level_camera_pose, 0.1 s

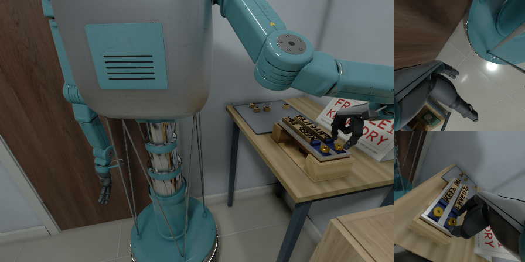R 416 351 499, 0 100 0, -11 0 99, 18, tips 15 24 124, 15 70 126, 7 43 74. L -435 726 611, -4 57 -82, 25 -79 -56, 96, tips 15 12 123, 21 -106 124, 4 -106 125. Base. Camera 1268, -1 52 85, 100 3 0
R604588375500600500489500599018t500500500i500500500m500500500 L391681403496557418525421444096t500500500i500500500m500500500 B500500500

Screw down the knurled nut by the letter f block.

R604587375500600499446500584018
